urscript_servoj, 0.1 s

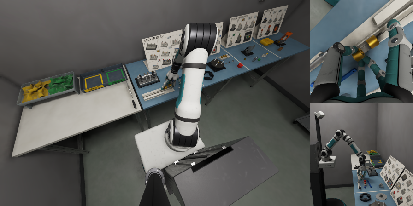R joints 28 36 106 10 41 -35, 527 -214 44, 2 12 -99, 100 -1 2, 18, tips 0 -29 146, 92 -30 144, 7 9 146, -6 9 147, -93 -30 144. Torso joints 674. Base. Camera 4 159 783, 46 -20 -87, -39 -92 0
servoj([0.4862, 0.6212, 1.8423, 0.1732, 0.7219, -0.6128])
rq_move(226)
set_thumb([0.000, -0.029, 0.146])
set_index([0.092, -0.030, 0.144])
set_middle([0.007, 0.009, 0.146])
set_ring([-0.006, 0.009, 0.147])
set_little([-0.093, -0.030, 0.144])
set_torso([0.674])
set_base([0.000, 0.000, 0.0000])

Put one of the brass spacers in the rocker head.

servoj([0.4600, 0.5784, 1.8173, 0.1768, 0.7802, -0.5823])
rq_move(251)
set_thumb([0.000, -0.014, 0.140])
set_index([0.089, -0.029, 0.145])
set_middle([-0.002, -0.003, 0.138])
set_ring([0.003, -0.004, 0.138])
set_little([-0.091, -0.029, 0.144])
set_base([0.000, 0.000, 0.0006])
